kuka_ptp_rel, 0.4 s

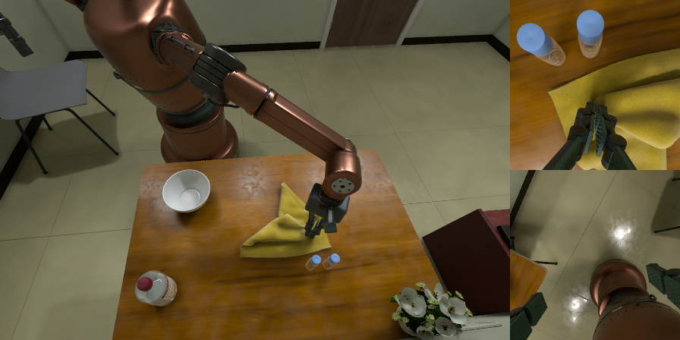R joints 153 39 -91 74 -45 100 -112, 504 81 391, 0 0 -100, 0 -100 0, 138. L joints 127 92 124 60 56 66 80, 284 931 29, 17 5 -98, 24 -97 0, 4. Torso joints 121. Camera 586 941 739, -43 -33 -84, -63 77 1

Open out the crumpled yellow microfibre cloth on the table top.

R: PTP_REL {A1 -0.04, A2 0.17, A3 0.01, A4 0.13, A5 -0.01, A6 -0.03, A7 -0.03}
L: PTP_REL {A1 3.15, A2 -3.70, A3 -5.90, A4 3.10, A5 -0.18, A6 1.29, A7 -0.10}
L: GRIP(0.0)
